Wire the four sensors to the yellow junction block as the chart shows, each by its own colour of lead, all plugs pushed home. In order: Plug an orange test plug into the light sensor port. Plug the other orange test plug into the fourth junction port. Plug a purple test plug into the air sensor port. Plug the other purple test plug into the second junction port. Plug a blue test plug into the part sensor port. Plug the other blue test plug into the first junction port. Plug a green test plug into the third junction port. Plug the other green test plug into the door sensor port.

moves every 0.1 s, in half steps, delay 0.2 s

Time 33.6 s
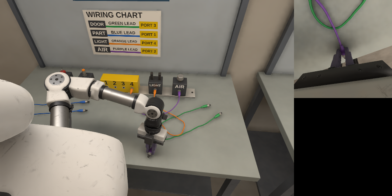C544 R499686361492598481592500461013e415615387

R448440576500578500500
R436472592500588500500
R434492598500594503500e458500483
R437498598502596501500e457488478
R440498597502598501500e458478473
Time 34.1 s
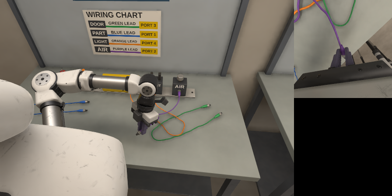C544 R486670378483598489550499413013e405614383

R441498596502600501500e452492474
R445500594502600501500e451514478
R446502592500598500500
R445500591500598500500
R443500592502598501500
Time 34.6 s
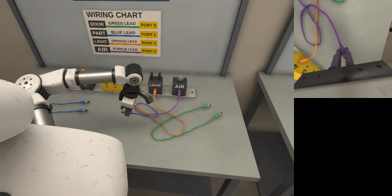C544 R471670403481598508461500408013e393615377

R442500594503596500500
R443502597500592500500
R449512599500586500500
R457524595502578501500
R472536581503560500500
